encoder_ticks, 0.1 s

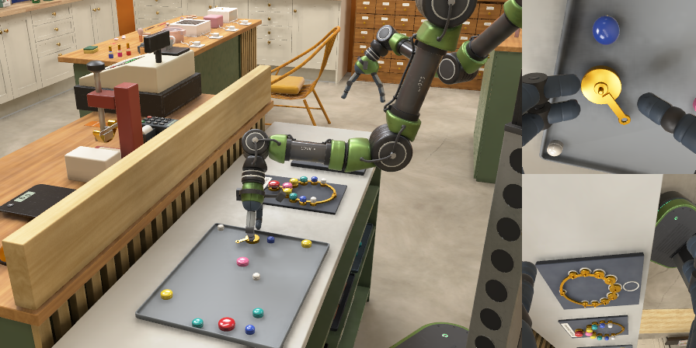R joints 9 37 66 36 -80 144, 700 -230 992, -14 22 -97, -84 -54 0, 126, tips 0 -75 146, 12 74 147, -12 74 147. L joints 46 8 87 -40 -93 -93, 332 586 848, 0 0 -100, -72 69 0, 44, tips 0 31 130, 12 -30 130, -12 -30 130. Torso joints 704. Base. Camera -712 1380 1608, 72 -57 -41, -62 -79 0
2154,2467,2802,2456,1134,3691,126,0,-75,146,12,74,147,-12,74,147,2577,2140,3037,1593,985,987,44,0,31,130,12,-30,130,-12,-30,130,704,0,0,2048

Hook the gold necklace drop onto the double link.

2154,2467,2801,2456,1134,3691,126,0,-75,146,12,74,147,-12,74,147,2575,2142,3027,1593,991,993,44,0,31,129,12,-30,130,-12,-30,130,704,0,0,2048
